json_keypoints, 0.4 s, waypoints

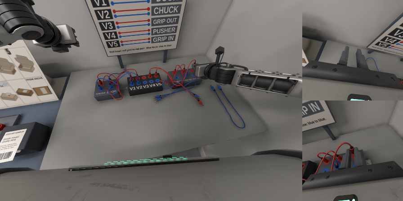R 567 -281 92, 87 13 -47, 14 -99 0, 11. L 555 300 238, 75 13 -64, 17 -98 0, 23. Base. Head -3 57. Camera 110 -4 465, 54 -3 -84, -6 -100 0
{"right": {"points": [461.7, -296.7, 147.9, 564.3, -265.7, 91.8, 568.8, -296.8, 91.7]}, "left": {"points": [464.4, 284.4, 315.5, 558.5, 279.3, 238.1, 551.0, 321.3, 238.1]}, "base": [0.0, 0.0, 0.000], "head": [-0.059, 1.001]}

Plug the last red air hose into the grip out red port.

{"right": {"points": [461.7, -295.6, 144.4, 565.1, -270.4, 88.0, 567.9, -290.2, 88.0]}, "left": {"points": [464.2, 284.5, 315.8, 558.3, 279.3, 238.5, 550.8, 321.4, 238.4]}, "base": [-0.1, 0.0, 0.000], "head": [-0.057, 0.998]}
